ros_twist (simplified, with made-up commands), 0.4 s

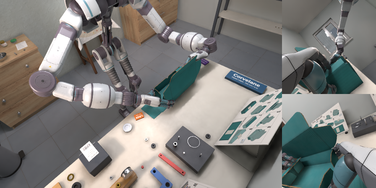R 606 -128 37, 2 89 -46, 100 -2 0, 119, tips 22 -21 147, 29 143 142, 6 136 150. L 632 122 76, 8 -69 -72, 12 73 -68, 55, tips 22 -20 153, 30 -95 155, 5 -96 155. Base. Camera 1032 -675 907, -49 41 -77, 73 67 -10

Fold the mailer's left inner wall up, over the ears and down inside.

right_twist: {linear: {x: 0.000, y: 0.000, z: 0.000}, angular: {x: 0.00, y: 0.00, z: 0.00}}
right_gripper: {position: 0.119}
right_thumb: {thumb_x: 0.001, thumb_y: 0.010, thumb_z: 0.004}
right_index: {index_x: 0.000, index_y: -0.006, index_z: 0.006}
right_middle: {middle_x: 0.000, middle_y: -0.010, middle_z: 0.006}
left_twist: {linear: {x: 0.000, y: 0.000, z: 0.000}, angular: {x: 0.00, y: 0.00, z: 0.00}}
left_gripper: {position: 0.054}
left_thumb: {thumb_x: 0.000, thumb_y: 0.000, thumb_z: 0.000}
left_index: {index_x: 0.000, index_y: 0.000, index_z: 0.000}
left_middle: {middle_x: 0.000, middle_y: 0.000, middle_z: 0.000}
cmd_vel: {linear: {x: 0.000, y: 0.000}, angular: {z: 0.000}}
